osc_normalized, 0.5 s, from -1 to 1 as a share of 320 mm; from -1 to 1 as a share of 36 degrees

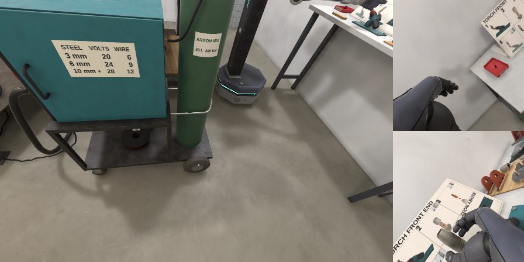R 570 -325 1034, 86 51 1, 51 -86 -2, 36, tips 17 21 125, 24 72 126, 7 72 126, -10 42 57, -22 42 51. L 440 203 1231, 0 0 -100, -99 17 0, 96, tips 15 12 123, 21 -106 124, 4 -106 125, -13 -107 122, -28 -104 102. Base. Camera -824 -1504 1193, 17 60 -78, 98 -13 12

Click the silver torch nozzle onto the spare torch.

[-0.001, -0.001, 0.003, 0.000, 0.000, 0.000, -0.13, -0.002, -0.008, 0.000, 0.000, 0.011, 0.000, 0.000, 0.010, -0.003, 0.000, -0.001, 0.016, 0.000, -0.003, 0.011, 0.000, 0.000, 0.000, 0.000, 0.000, 0.000, -1.00, 0.000, 0.000, 0.000, 0.000, 0.000, 0.000, 0.000, 0.000, 0.000, 0.000, 0.000, 0.000, 0.000, 0.000, 0.000, 0.000, 0.000, 0.000]
